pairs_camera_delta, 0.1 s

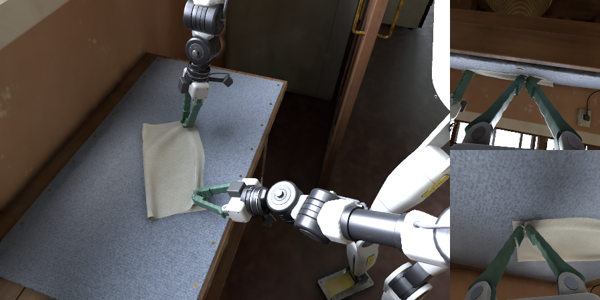R -115 -87 1117, -24 72 65, 37 68 -63, 7. L -64 118 925, -79 3 61, -44 66 -60, 3. Camera 780, 0 -68 -74

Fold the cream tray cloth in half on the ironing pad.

R: position x=-1 y=-3 z=+3 rotation rx=+0.0 ry=-0.1 rz=+0.1 grip=+16 | L: position x=+1 y=+5 z=-3 rotation rx=-0.2 ry=+0.0 rz=-0.1 grip=+19
